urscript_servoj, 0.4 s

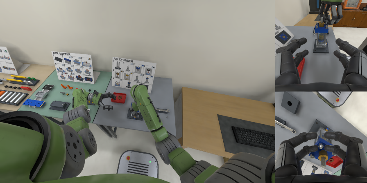R joints -36 -1 36 79 116 152 27, 419 49 148, 0 -1 -100, -57 82 0, 14, tips 18 -15 130, 18 15 131, -18 16 130, -18 -16 130. L joints 39 18 37 14 134 -165 41, 461 259 160, 0 -97 -26, -100 0 0, 72, tips 18 44 147, 18 -44 147, -18 -43 147, -18 44 146. Torso joints 826. Base. Camera 106 13 843, 58 8 -81, 14 -99 0
servoj([-0.6297, -0.0135, 0.6281, 1.3829, 2.0228, 2.6599, 0.4738]) # right
rq_move(226) # right
set_thumb([0.018, -0.015, 0.130]) # right
set_index([0.018, 0.015, 0.131]) # right
set_middle([-0.018, 0.016, 0.130]) # right
set_ring([-0.018, -0.016, 0.130]) # right
servoj([0.6732, 0.3202, 0.6491, 0.2432, 2.3440, -2.8787, 0.7214]) # left
rq_move(109) # left
set_thumb([0.018, 0.044, 0.147]) # left
set_index([0.018, -0.044, 0.147]) # left
set_middle([-0.018, -0.043, 0.147]) # left
set_ring([-0.018, 0.044, 0.146]) # left
set_torso([0.826])
set_base([0.000, 0.000, 0.0000])

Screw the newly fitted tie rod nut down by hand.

servoj([-0.6013, -0.0554, 0.7428, 1.2756, 2.1014, 2.5704, -0.1578]) # right
rq_move(225) # right
set_index([0.018, 0.015, 0.130]) # right
set_ring([-0.018, -0.015, 0.130]) # right
rq_move(110) # left
set_middle([-0.018, -0.044, 0.147]) # left
set_ring([-0.018, 0.044, 0.147]) # left
set_base([0.000, 0.000, 0.0002])
